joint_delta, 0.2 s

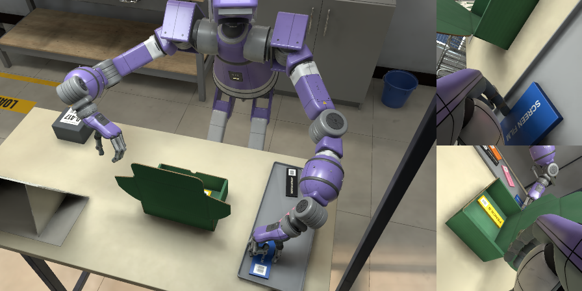R joints 78 53 -22 93 93 -89 -70, 543 -280 990, 35 -1 -94, 2 100 0, 43, tips 15 18 124, 21 75 125, 4 76 125, -12 76 122. L joints 95 38 -68 48 112 -60 -105, 668 245 819, 41 -1 -91, 1 100 -1, 35, tips 14 -12 124, 15 -79 125, 6 -44 71, -10 -40 63. Torso joints 389. Base. Camera 1225 286 1916, -64 -20 -74, -28 96 -2

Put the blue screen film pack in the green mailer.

R500500500500500500500501t500501500i500500500m500500501r500500500 L500499501498501499498485t502477497i501520497m500500496r500500496 B500500500
